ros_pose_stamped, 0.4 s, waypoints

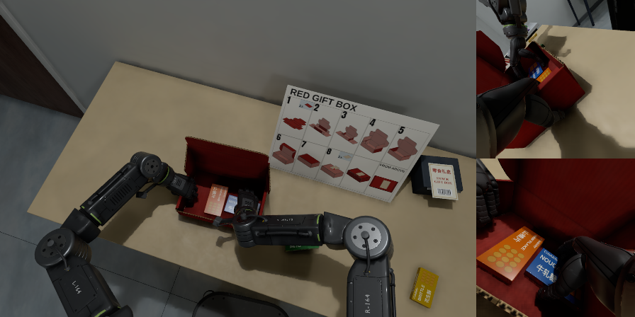R 480 98 18, 2 21 -98, 100 -3 2, 66, tips 13 0 104, 17 79 105, 3 79 105, -10 79 102, -23 79 90. L 473 271 14, -1 0 -100, 10 99 0, 3, tips 13 -32 104, 19 -48 104, 4 -48 103, -11 -47 103, -23 -48 92. Base. Camera 220 43 1027, 38 8 -92, 21 -98 0
right_pose: {position: {x: 0.4799, y: 0.0984, z: 0.0184}, orientation: {x: -0.713, y: -0.693, z: -0.082, w: 0.067}}
right_gripper: {position: 0.0662}
right_thumb: {thumb_x: 0.0127, thumb_y: -0.0002, thumb_z: 0.1043}
right_index: {index_x: 0.0174, index_y: 0.0787, index_z: 0.1052}
right_middle: {middle_x: 0.0032, middle_y: 0.0786, middle_z: 0.1053}
right_ring: {ring_x: -0.0101, ring_y: 0.0786, ring_z: 0.1017}
right_little: {little_x: -0.0229, little_y: 0.0791, little_z: 0.0898}
left_pose: {position: {x: 0.4731, y: 0.2707, z: 0.0139}, orientation: {x: -0.051, y: -0.999, z: -0.001, w: 0.003}}
left_gripper: {position: 0.0035}
left_thumb: {thumb_x: 0.0134, thumb_y: -0.0319, thumb_z: 0.1039}
left_index: {index_x: 0.0187, index_y: -0.0480, index_z: 0.1038}
left_middle: {middle_x: 0.0038, middle_y: -0.0479, middle_z: 0.1034}
left_ring: {ring_x: -0.0113, ring_y: -0.0475, ring_z: 0.1027}
left_little: {little_x: -0.0227, little_y: -0.0475, little_z: 0.0920}
base: {forward: 0.0000, left: 0.0000, turn_left: 0.000}

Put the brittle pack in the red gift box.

right_pose: {position: {x: 0.4597, y: 0.1002, z: 0.0866}, orientation: {x: -0.712, y: -0.694, z: -0.082, w: 0.067}}
right_gripper: {position: 0.0664}
right_thumb: {thumb_x: 0.0127, thumb_y: -0.0001, thumb_z: 0.1044}
right_index: {index_x: 0.0174, index_y: 0.0789, index_z: 0.1052}
right_middle: {middle_x: 0.0032, middle_y: 0.0788, middle_z: 0.1053}
right_ring: {ring_x: -0.0100, ring_y: 0.0788, ring_z: 0.1017}
right_little: {little_x: -0.0229, little_y: 0.0791, little_z: 0.0897}
left_pose: {position: {x: 0.4731, y: 0.2709, z: 0.0139}, orientation: {x: -0.051, y: -0.999, z: -0.001, w: 0.003}}
left_gripper: {position: 0.0000}
left_thumb: {thumb_x: 0.0165, thumb_y: -0.0608, thumb_z: 0.0879}
left_index: {index_x: 0.0164, index_y: -0.0290, index_z: 0.0938}
left_middle: {middle_x: 0.0042, middle_y: -0.0418, middle_z: 0.1002}
left_ring: {ring_x: -0.0110, ring_y: -0.0453, ring_z: 0.1018}
left_little: {little_x: -0.0227, little_y: -0.0474, little_z: 0.0920}
